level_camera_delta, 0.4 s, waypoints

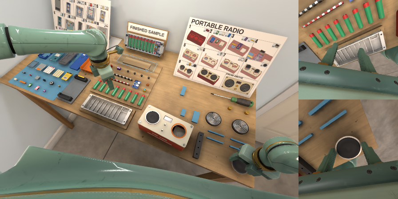R 356 600 74, 1 100 1, 77 0 -64, 64. L -178 498 396, 0 100 1, 47 1 -88, 50. Base. Camera 638, 0 85 53, 100 0 0

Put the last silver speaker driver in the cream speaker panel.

R500494500500500500489 L500500500
